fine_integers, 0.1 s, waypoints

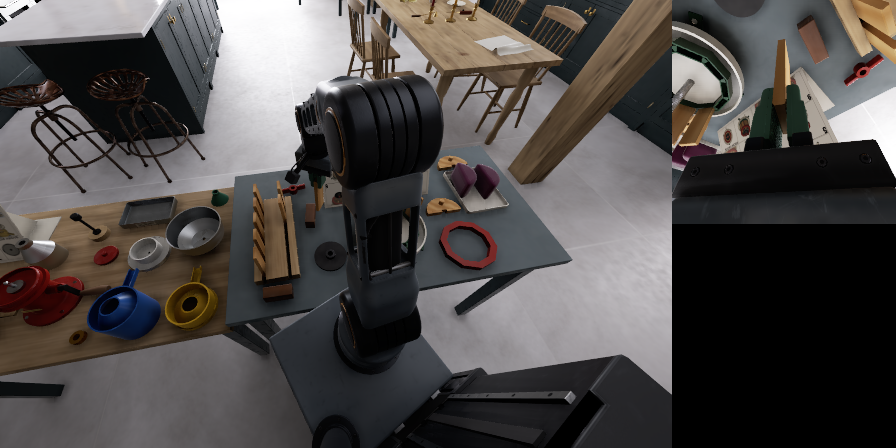R 448 -107 1017, 0 1 -100, 81 58 1, 9. Base. Camera 0 127 1522, 48 -31 -82, -55 -84 0
44780,-10661,101673,14308,27957,122,936,0,0,0

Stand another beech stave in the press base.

41716,-18648,105348,19339,24759,55,37,-1,-1,0
